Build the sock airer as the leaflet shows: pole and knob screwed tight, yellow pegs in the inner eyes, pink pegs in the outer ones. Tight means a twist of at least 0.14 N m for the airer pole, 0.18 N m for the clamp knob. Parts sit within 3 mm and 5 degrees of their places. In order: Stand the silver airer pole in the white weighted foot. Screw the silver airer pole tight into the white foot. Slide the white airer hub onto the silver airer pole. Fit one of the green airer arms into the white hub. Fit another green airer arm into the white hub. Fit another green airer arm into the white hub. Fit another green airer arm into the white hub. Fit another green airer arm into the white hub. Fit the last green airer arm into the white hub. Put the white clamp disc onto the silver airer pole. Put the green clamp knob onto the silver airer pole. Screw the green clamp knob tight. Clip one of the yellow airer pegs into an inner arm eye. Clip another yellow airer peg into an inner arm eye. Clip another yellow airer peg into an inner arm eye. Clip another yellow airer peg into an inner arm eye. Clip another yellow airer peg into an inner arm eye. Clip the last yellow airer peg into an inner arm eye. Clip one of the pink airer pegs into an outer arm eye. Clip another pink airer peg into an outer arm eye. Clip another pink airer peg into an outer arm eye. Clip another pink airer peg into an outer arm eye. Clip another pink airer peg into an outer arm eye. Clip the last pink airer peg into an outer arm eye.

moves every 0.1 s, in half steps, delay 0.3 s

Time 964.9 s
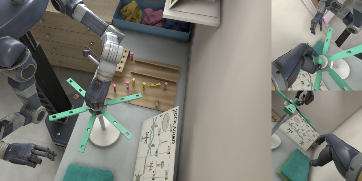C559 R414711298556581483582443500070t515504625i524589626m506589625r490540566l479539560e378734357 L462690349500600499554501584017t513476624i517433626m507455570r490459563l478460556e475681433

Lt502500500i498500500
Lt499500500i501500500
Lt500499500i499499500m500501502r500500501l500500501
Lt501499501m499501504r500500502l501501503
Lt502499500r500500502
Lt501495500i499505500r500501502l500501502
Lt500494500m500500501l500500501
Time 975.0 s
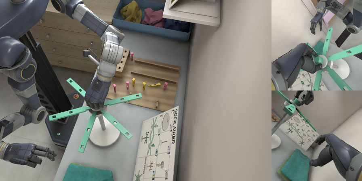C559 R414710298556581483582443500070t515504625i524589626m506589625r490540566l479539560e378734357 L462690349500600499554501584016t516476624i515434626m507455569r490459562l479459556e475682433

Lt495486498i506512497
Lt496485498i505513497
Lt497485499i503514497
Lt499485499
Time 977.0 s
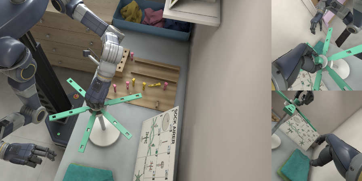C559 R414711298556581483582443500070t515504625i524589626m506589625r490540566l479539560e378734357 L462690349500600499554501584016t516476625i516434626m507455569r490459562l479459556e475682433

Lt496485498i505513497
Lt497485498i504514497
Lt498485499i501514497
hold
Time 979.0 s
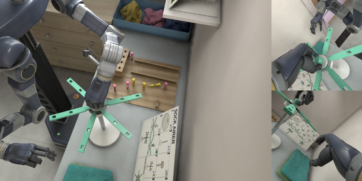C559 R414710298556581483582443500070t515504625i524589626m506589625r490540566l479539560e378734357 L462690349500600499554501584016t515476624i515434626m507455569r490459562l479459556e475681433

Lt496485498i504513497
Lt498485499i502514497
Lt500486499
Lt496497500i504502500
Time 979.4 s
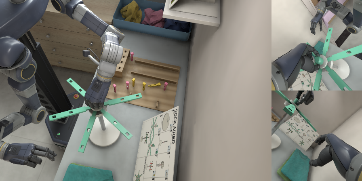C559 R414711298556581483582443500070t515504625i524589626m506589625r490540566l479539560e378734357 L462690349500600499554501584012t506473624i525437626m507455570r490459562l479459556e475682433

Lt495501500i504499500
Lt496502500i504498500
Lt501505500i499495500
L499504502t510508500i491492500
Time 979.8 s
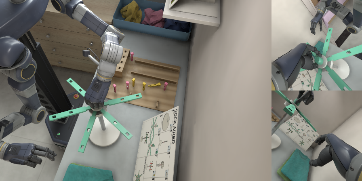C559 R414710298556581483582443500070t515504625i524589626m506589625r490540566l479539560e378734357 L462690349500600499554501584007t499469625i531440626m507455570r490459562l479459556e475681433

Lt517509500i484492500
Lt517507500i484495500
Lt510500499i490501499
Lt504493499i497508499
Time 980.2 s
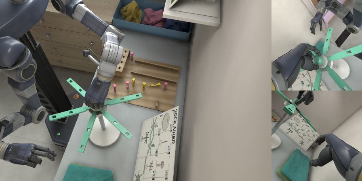C559 R414711298556581483582443500070t515504625i524589626m506589625r490540566l479539560e378734357 L462690349500600499554500584016t503475625i527433626m507455570r490459562l479459556e475682433

Lt501488498i501512498
Lt498488498i501512498
Li502511498
Lt497489498
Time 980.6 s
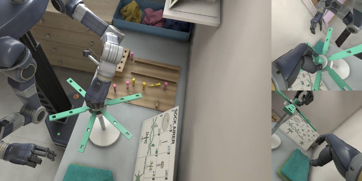C559 R414711298556581483582443500070t515504625i524589626m506589625r490540566l479539560e378734357 L462690349500600499554500584017t516476625i515433626m507455569r490459562l479459556e475682434

Lt496489498i505511497
Lt495487498i506512497
Lt494486498i506512497
Lt496485498i505513497
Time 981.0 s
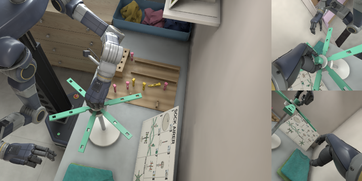C559 R414711298556581483582443500070t515504625i524589626m506589625r490540566l479539560e378734357 L462690349500600499554501584016t514475625i516434626m507455569r490459562l479459556e475682434

Lt497485498i503514497
Lt499485499i501514497
Lt496497500i503504500
Lt495500500i503500500
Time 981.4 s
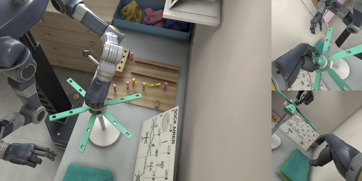C559 R414710298556581483582443500070t515504625i524589626m506589625r490540566l479539560e378734357 L462690349500600499554501584011t504472625i526437626m507455570r490459562l479459556e475682434

Lt495502500i503498500
Lt499504500i501496500
Lt506507500i494493500
Lt515509500i487492500
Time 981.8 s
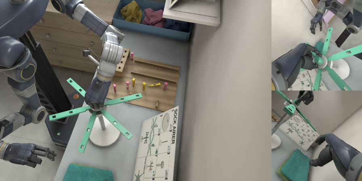C559 R414710298556581483582443500070t515504625i524589626m506589625r490540566l479539560e378734357 L462690349500600499554501584008t498469625i532439626m507455570r490459562l479459556e475682434

Lt518508499i483494499
Lt514503499i488498499
Lt507495499i495505499
Lt502489499i500511499
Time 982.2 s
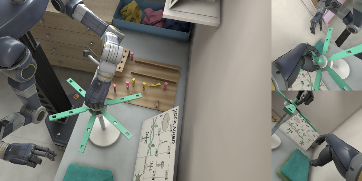C559 R414711298556581483582443500070t515504625i524589626m506589625r490540566l479539560e378734357 L462690349500600499554501584019t507477625i523431626m507455570r490459562l479459556e475682434

Lt500487498i501513498
Lt497489498
Li502511497
Lt496489498i504511497
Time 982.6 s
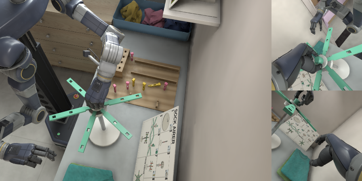C559 R414711298556581483582443500070t515504625i524589626m506589625r490540566l479539560e378734357 L462690349500600499554501584017t517476624i515433626m507455569r490459562l479459556e475682434

Lt495488498i506511497
Lt494487498i506512497
Lt495485498i505513497
Lt497485498i504514497
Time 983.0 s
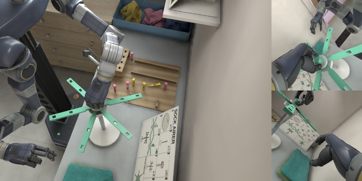C559 R414711298556581483582443500070t515504625i524589626m506589625r490540566l479539560e378734357 L462690349500600499554501584016t513476624i517434626m507455570r490459562l479459556e475682434

Lt498485499i502514497
Lt500486499
Lt496498500i503502500
Lt495502500i504499500
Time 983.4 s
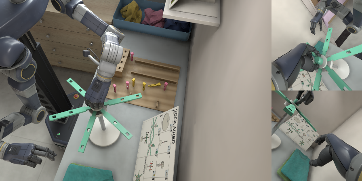C559 R414710298556581483582443500070t515504625i524589626m506589625r490540566l479539560e378734357 L462690349500600499554500584010t503471624i528438626m507455570r490459562l479459556e475682434

Lt496503500i503498500
Lt502506500i497494500
Lt512508500i489491500
Lt518509500i483492500
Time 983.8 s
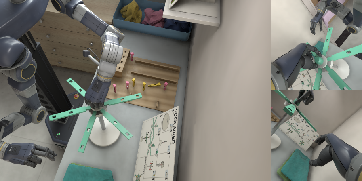C559 R414711298556581483582443500070t515504625i524589626m506589625r490540566l479539560e378734357 L462690349500600499554501584008t497470625i533439626m507455570r490459562l479459556e475682434

Lt516505499i485497499
Lt509499499i492503499
Lt504492499i499509499
Lt501488498i501512498
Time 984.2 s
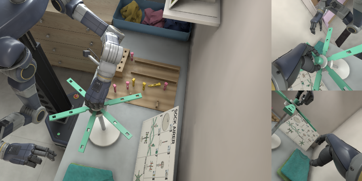C559 R414710298556581483582443500070t515504625i524589626m506589625r490540566l479539560e378734357 L462690349500600499554501584021t511478625i519430626m507455570r490459562l479459556e475682434

Lt498489498i501511498
Li502511498
Lt496489498i503511498
Lt496488498i505511497
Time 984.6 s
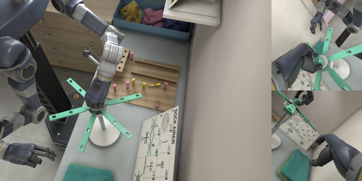C559 R414711298556581483582443500070t515504625i524589626m506589625r490540566l479539560e378734357 L462690349500600499554501584016t516476624i515434626m507455569r490459562l479459556e475682434

Lt495487498i506512497
Lt495486498i506513497
Lt496485498i505513497
Lt498485499i503514497
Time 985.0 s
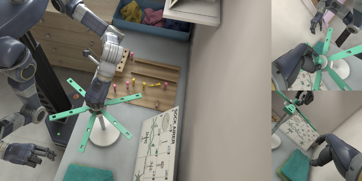C559 R414711298556581483582443500070t515504625i524589626m506589625r490540566l479539560e378734357 L462690349500600499554501584016t511475625i519434626m507455570r490459562l479459556e475682434

Lt500485499i500514497
Lt496497500i503503500
Lt495501500i503500500
Lt495503500i503498500
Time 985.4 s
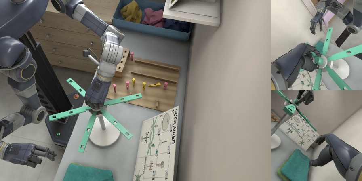C559 R414710298556581483582443500070t515504625i524589626m506589625r490540566l479539560e378734357 L462690349500600499554501584008t502469625i529439626m507455570r490459562l479459556e475682434

Lt500505500i500496500
Lt508508500i492492500
Lt516509500i485491500
Lt518507500i484494500
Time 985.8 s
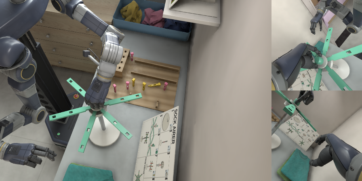C559 R414711298556581483582443500070t515504625i524589626m506589625r490540566l479539560e378734357 L462690349500600499554500584009t496471625i533438626m507455570r490459562l479459556e475682434

Lt513501499i490500499
Lt506494499i496507499
Lt501488498i500512498
Lt500488498i501512498
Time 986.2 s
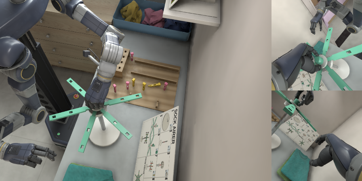C559 R414711298556581483582443500070t515504625i524589626m506589625r490540566l479539560e378734357 L462690349500600499554500584022t514479625i517429626m507455570r490459562l479459556e475682434

Lt498489498
Lt497490498i503511497
Lt495489498i504511497
Lt495488498i506512497
Lt494486498i506512497
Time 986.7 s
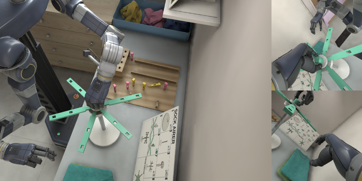C559 R414711298556581483582443500070t515504625i524589626m506589625r490540566l479539560e378734357 L462690349500600499554501584016t516475624i515434626m507455569r490459562l479459556e475682434

Lt495485498i505513497
Lt496485498i503514497
Lt499485499i501514497
Li499514497
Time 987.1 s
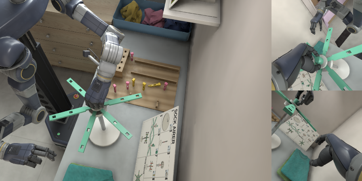C559 R414711298556581483582443500070t515504625i524589626m506589625r490540566l479539560e378734357 L462690349500600499554501584015t509474625i522435626m507455570r490459562l479459556e475682434

Lt496499500i504502500
Lt495502500i504498500
Lt497504500i502497500
Lt504507500i495493500
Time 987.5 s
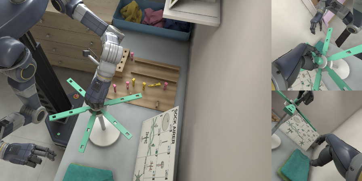C559 R414710298556581483582443500070t515504625i524589626m506589625r490540566l479539560e378734357 L462690349500600499554501584006t500468625i530439626m507455570r491459562l479459556e475682434

Lt513509500i488492500
Lt518508500i483493500
Lt515504499i487497499
Lt508497499i493504499
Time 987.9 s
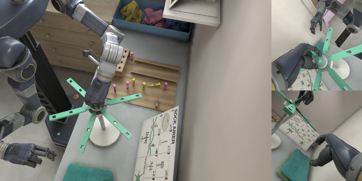C559 R414711298556581483582443500070t515504625i524589626m506589625r490540566l479539560e378734357 L462690349500600499554500584011t498472625i532436626m507455570r490459562l479459556e475682434

Lt503491498i499510498
Lt501487498i501513498
Lt498489498i502511498
Lt497490498
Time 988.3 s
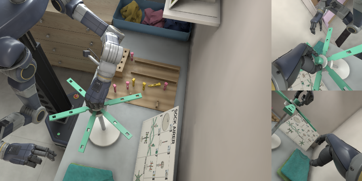C559 R414711298556581483582443500070t515504625i524589626m506589625r490540566l479539560e378734357 L462690349500600499554501584020t516478624i515431626m507455569r490459562l479459556e475682434

Lt496489498i504511497
Lt495488498i505511497
Lt495487498i506512497
Lt495486498i505513497
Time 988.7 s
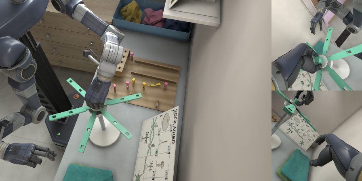C559 R414711298556581483582443500070t515504625i524589626m506589625r490540566l479539560e378734357 L462690349500600499554501584016t515475624i515434626m507455569r490459562l479459556e475682434

Lt496485498i504514497
Lt498485499i502514497
Lt500486499i500514497
Lt496498500i503503500
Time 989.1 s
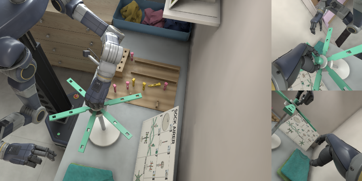C559 R414711298556581483582443500070t515504625i524589626m506589625r490540566l479539560e378734357 L462690349500600499554501584013t507473624i523435626m507455570r490459562l479459556e475682434

Lt495501500i504500500
Lt496503500i504498500
Lt502505500i499495500
L499504502t510508500i491492500
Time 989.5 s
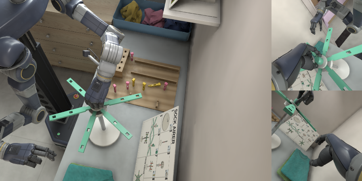C559 R414710298556581483582443500070t515504625i524589626m506589625r490540566l479539560e378734357 L462690349500600499554501584006t499468624i531440626m507455570r490459562l479459556e475682434

Lt517509500i484492500
Lt517507500i484495500
Lt511500499i491501499
Lt505493499i497508499
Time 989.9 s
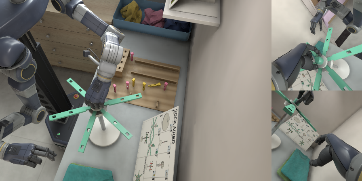C559 R414711298556581483582443500070t515504625i524589626m506589625r490540566l479539560e378734357 L462690349500600499554500584014t500473625i530434626m507455570r490459562l479459556e475682434

Lt501488498i501512498
Lt498488498i502512498
Lt497489498
Lt496489498i502511497
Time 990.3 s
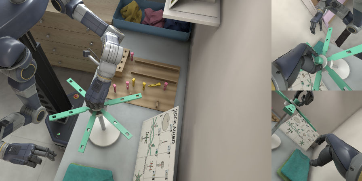C559 R414711298556581483582443500070t515504625i524589626m506589625r490540566l479539560e378734357 L462690349500600499554500584018t517477624i515432626m507455569r490459562l479459556e475682434

Lt496489498i504511497
Lt494488498i505512497
Lt494486498i506513497
Lt494485498i505514497
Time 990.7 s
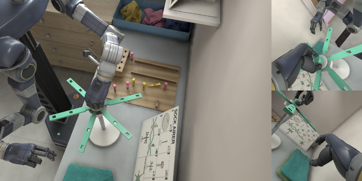C559 R414710298556581483582443500070t515504625i524589626m506589625r490540566l479539560e378734357 L462690349500600499554501584016t514475625i516434626m507455570r490459562l479459556e475682434

Lt496485499i503514497
Lt498485499i500514497
Lt502489499i499512497
Lt500494499i500507498
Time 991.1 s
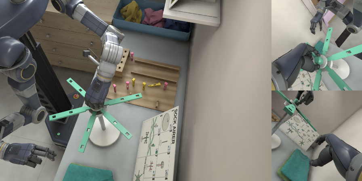C559 R414710298556581483582443500070t515504625i524589626m506589625r490540566l479539560e378734357 L462690349500600499554501584012t505472625i527436626m507455570r490459562l479459556e475682434

Lt496500499i503501499
Lt494502500i503499500
Lt498505500i500496500
Lt506508500i493493500
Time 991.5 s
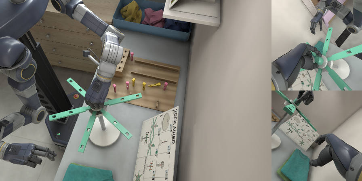C559 R414711298556581483582443500070t515504625i524589626m506589625r490540566l479539560e378734357 L462690349500600499554501584007t500469625i531439626m507455570r490459562l479459556e475682434

Lt514509500i486492500
Lt517507500i485494500
Lt498499500i501500500
Lt503500500i498498500m500501503r500500502l500500501
